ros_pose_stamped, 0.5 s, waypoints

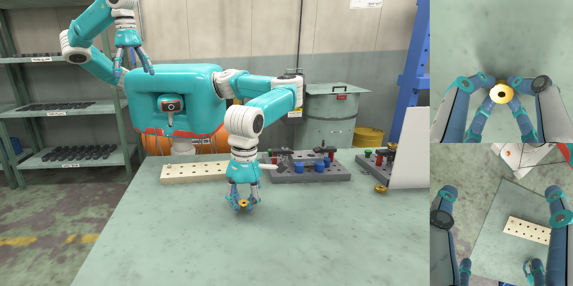R 353 41 320, 0 0 -100, 0 100 0, 126, tips 0 -73 123, 72 0 123, 0 72 123, -72 0 123. L 536 461 19, 0 -1 -100, 58 82 0, 23, tips 0 19 123, 19 0 123, 0 -18 123, -18 0 123. Base. Camera 1062 601 395, -87 -35 -36, -36 93 -4
right_pose: {position: {x: 0.3528, y: 0.0405, z: 0.3198}, orientation: {x: 0.000, y: -1.000, z: 0.000, w: 0.001}}
right_gripper: {position: 0.1261}
right_thumb: {thumb_x: 0.0000, thumb_y: -0.0726, thumb_z: 0.1232}
right_index: {index_x: 0.0724, index_y: 0.0000, index_z: 0.1233}
right_middle: {middle_x: 0.0000, middle_y: 0.0724, middle_z: 0.1233}
right_ring: {ring_x: -0.0724, ring_y: 0.0000, ring_z: 0.1233}
left_pose: {position: {x: 0.5358, y: 0.4608, z: 0.0190}, orientation: {x: 0.303, y: 0.953, z: -0.003, w: 0.002}}
left_gripper: {position: 0.0234}
left_thumb: {thumb_x: 0.0000, thumb_y: 0.0191, thumb_z: 0.1230}
left_index: {index_x: 0.0188, index_y: 0.0000, index_z: 0.1229}
left_middle: {middle_x: 0.0000, middle_y: -0.0176, middle_z: 0.1230}
left_ring: {ring_x: -0.0180, ring_y: 0.0000, ring_z: 0.1231}
base: {forward: 0.0000, left: 0.0000, turn_left: 0.000}

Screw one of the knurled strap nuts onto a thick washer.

right_pose: {position: {x: 0.3526, y: 0.0404, z: 0.3198}, orientation: {x: 0.000, y: -1.000, z: 0.000, w: 0.000}}
left_pose: {position: {x: 0.5036, y: 0.4682, z: 0.1138}, orientation: {x: 0.146, y: 0.989, z: -0.004, w: -0.001}}
left_gripper: {position: 0.0084}
left_thumb: {thumb_x: 0.0000, thumb_y: 0.0057, thumb_z: 0.1164}
left_index: {index_x: -0.0018, index_y: 0.0000, index_z: 0.1121}
left_middle: {middle_x: 0.0000, middle_y: 0.0027, middle_z: 0.1113}
left_ring: {ring_x: 0.0026, ring_y: 0.0000, ring_z: 0.1121}
base: {forward: 0.0001, left: 0.0000, turn_left: 0.000}
